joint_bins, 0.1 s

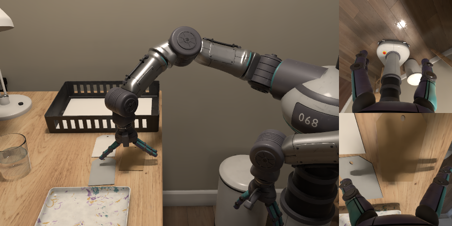R joints 124 47 21 73 -49 -63 -139, 370 -362 17, -4 3 -100, -76 65 5, 83, tips 0 -71 80, 8 70 83, -8 70 83. L joints 110 7 64 91 111 67 -15, 326 -4 30, 0 0 -100, 0 -100 0, 83, tips 0 50 96, 8 -49 97, -8 -49 97. Torso joints 185. Camera 807 200 558, -63 -60 -49, -69 72 0

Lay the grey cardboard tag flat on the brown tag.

111 120 136 92 137 116 111 255 128 128 128 128 128 128 128 128 128 128 128 128 128 128 128 128 255 128 128 128 128 128 128 128 128 128 128
